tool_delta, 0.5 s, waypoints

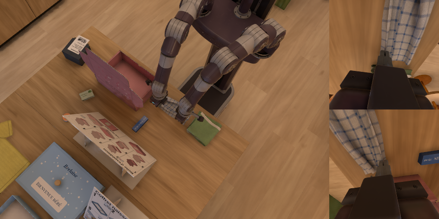R 16 1331 557, 0 100 0, -63 0 -78, 2. L 146 1332 466, 0 100 0, 63 0 78, 2. Base. Camera 1355, 3 93 37, 100 -4 0

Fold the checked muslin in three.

R501475440500500500499 L498523440500500500498 B500500500
